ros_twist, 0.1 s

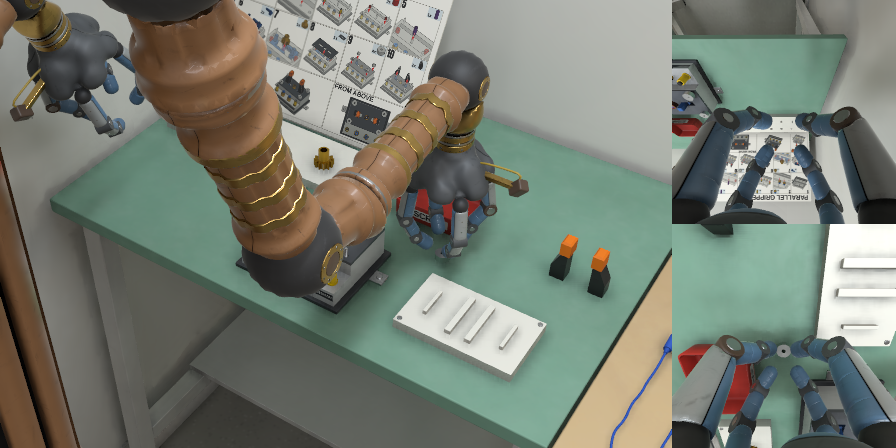R 638 -140 49, 0 0 -100, -80 60 0, 34, tips 0 -27 179, 26 0 178, 0 26 179, -27 0 179. L 380 304 221, 46 7 -88, -72 61 -33, 50, tips 0 35 179, 35 0 179, 0 -35 179, -34 0 179. Base. Camera -348 -800 1102, 56 50 -66, 67 -74 0

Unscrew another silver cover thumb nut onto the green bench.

right_twist: {linear: {x: -0.003, y: 0.003, z: 0.011}, angular: {x: 0.00, y: 0.01, z: -0.09}}
right_gripper: {position: 0.033}
right_thumb: {thumb_x: 0.000, thumb_y: 0.000, thumb_z: 0.000}
right_index: {index_x: 0.000, index_y: 0.000, index_z: 0.000}
right_middle: {middle_x: 0.000, middle_y: 0.000, middle_z: 0.000}
right_ring: {ring_x: 0.000, ring_y: 0.000, ring_z: 0.000}
left_twist: {linear: {x: 0.000, y: 0.000, z: 0.000}, angular: {x: 0.00, y: 0.00, z: 0.00}}
left_gripper: {position: 0.049}
left_thumb: {thumb_x: 0.000, thumb_y: 0.000, thumb_z: 0.000}
left_index: {index_x: 0.000, index_y: 0.000, index_z: 0.000}
left_middle: {middle_x: 0.000, middle_y: 0.000, middle_z: 0.000}
left_ring: {ring_x: 0.000, ring_y: 0.000, ring_z: 0.000}
cmd_vel: {linear: {x: 0.000, y: 0.000}, angular: {z: 0.00}}
